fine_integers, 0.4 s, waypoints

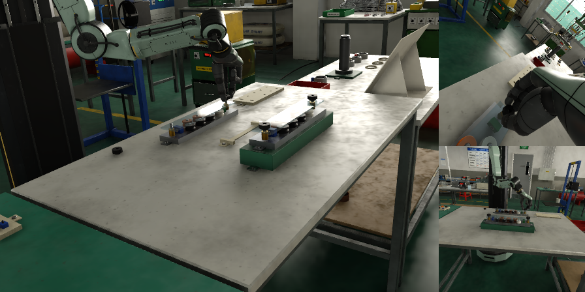R 370 397 68, 0 0 -100, -36 93 0, 18, tips 20 36 149, 31 74 149, 8 72 150, -13 51 67. Base. Camera 1269 -639 435, -63 69 -37, 76 65 -6
37029,39718,6804,5713,-30887,-44,1802,2012,3588,14861,3058,7417,14927,824,7185,14999,-1337,5128,6736,0,0,0

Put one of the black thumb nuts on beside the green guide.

37011,39704,6758,-1108,-31389,-48,360,2043,4998,14501,2937,6710,14695,799,6501,14721,-1332,5046,6777,7,-3,-1
